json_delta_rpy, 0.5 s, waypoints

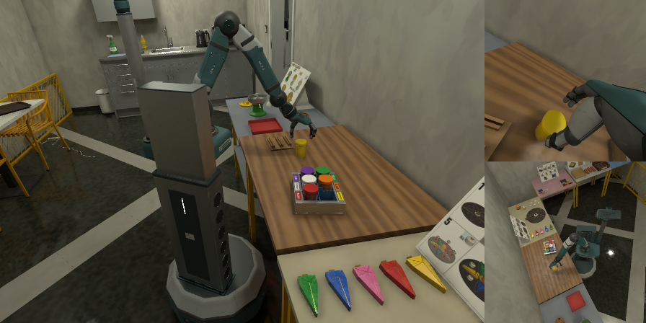R 332 -373 113, 16 6 -98, 35 -94 0, 74, tips 15 2 124, 21 91 126, 4 91 126. Base. Camera -888 -645 691, 78 38 -50, 41 -91 -6

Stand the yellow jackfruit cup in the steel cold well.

{"arm": {"position": {"x": 1.1, "y": 1.3, "z": -31.0}, "thumb": {"thumb_x": 0.0, "thumb_y": 0.2, "thumb_z": 0.0}, "index": {"index_x": 0.0, "index_y": 0.2, "index_z": 0.0}, "middle": {"middle_x": 0.0, "middle_y": 0.2, "middle_z": 0.0}}, "base": {"forward": 0.1, "left": 0.0, "turn_left": 0.0}}
